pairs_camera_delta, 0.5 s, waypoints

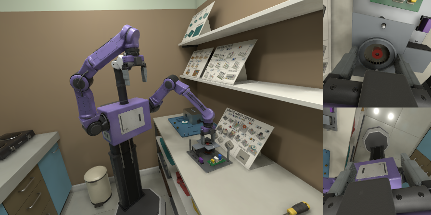R -127 -132 736, 9 95 30, -71 27 -65, 94. L 336 247 1060, 9 95 30, -93 18 -31, 78. Base. Camera 682, -8 -95 -30

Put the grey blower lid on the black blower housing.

R: position x=+0 y=+0 z=+0 | L: position x=-1 y=-1 z=+0 rotation rx=+0.1 ry=+0.0 rz=-0.2 grip=-10 | base forward=+0 left=+0 turn_left=+0.1
